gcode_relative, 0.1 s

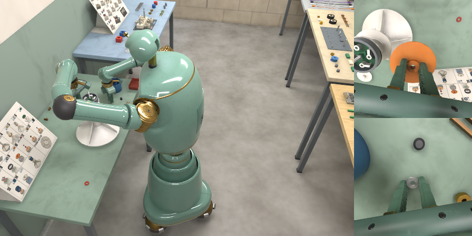R 488 -286 732, 0 0 -100, -71 70 0, 22. L 460 128 1041, 0 0 -100, 25 97 0, 23. Base. Camera -220 1119 1992, 13 -72 -69, -98 -19 0

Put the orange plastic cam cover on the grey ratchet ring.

T1 G91 G1 X0.0 Y0.0 Z0.0 A0.0 B0.0 C0.0 S16.3
T2 G91 G1 X1.0 Y-18.6 Z5.3 A0.0 B0.0 C0.0 S17.3
